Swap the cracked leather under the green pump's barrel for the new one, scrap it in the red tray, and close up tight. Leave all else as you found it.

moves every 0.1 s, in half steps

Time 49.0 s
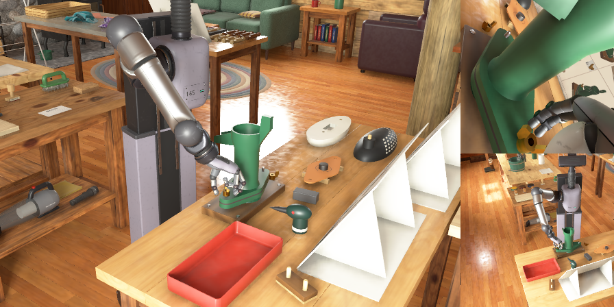C524 R503661545501600500599500513037t513513604i520563605m505563605r492534555e438563566

Rt500510500i500490500m500490500
Rt500511501i500490501m500489501
Ri500490500m500493500
Rt500504500m500495500
Rt500503500i500499500m500499500
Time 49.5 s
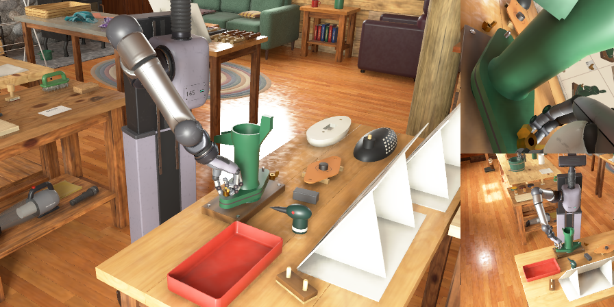C524 R503661545501600500599500513014t513525605i520552605m505552605r492534556e438563566

Rt501509497i499496499m500495498r500500499
Rt502518493i498492497m500492496r500500497
Rt502522491i498489496m499490495
Rt501514495i499492497m499493497
Rr500500498
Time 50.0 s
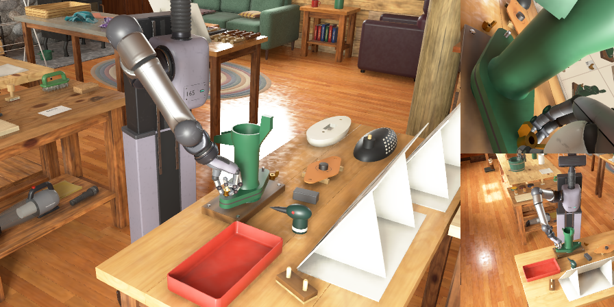C524 R503661544501600500599500513010t513528604i520551605m505550604r492534553e438563566

Rr500500498
R501492503r500500498
R501482503
R501466503m500495498r500500498
R501456503
